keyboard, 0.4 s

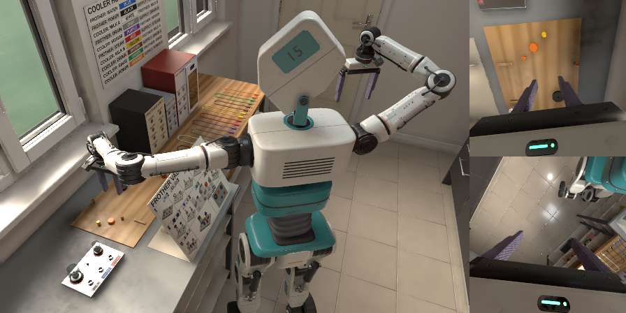R 518 739 1268, 0 100 0, -98 0 -19, 128. L -480 1055 1004, 1 100 0, -96 1 28, 55. Base. Camera 1156, 2 65 76, 100 -3 0

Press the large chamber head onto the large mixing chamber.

L> d1 f20 w78 q17 z4
